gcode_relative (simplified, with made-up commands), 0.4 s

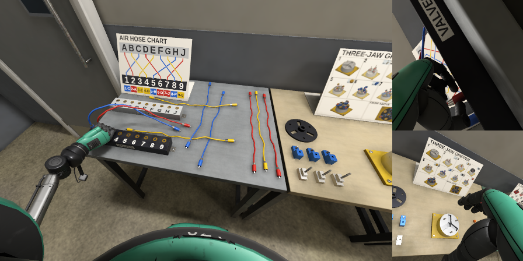R 297 -500 492, 1 0 -100, 86 -51 1, 96, tips 15 -12 123, 21 106 124, 4 106 125, -13 107 122, -28 104 102. L 477 450 57, 85 48 -21, -48 88 6, 9, tips 19 -29 106, 18 -63 108, 7 -45 63, -10 -43 56, -22 -42 51. Base. Head 5 48. Camera 102 7 551, 62 6 -78, 8 -100 0

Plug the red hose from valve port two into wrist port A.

T2 G91 G1 X-23.0 Y-12.9 Z21.3 A0.0 B0.0 C0.0 S14.2
T2 M100 (thumb) 0.3 -1.9 -0.5
T2 M100 (index) 0.1 1.9 -0.4
T2 M100 (middle) 0.0 0.0 7.4
T2 M100 (ring) 0.0 0.5 3.6
T2 M100 (little) 0.8 0.5 2.1
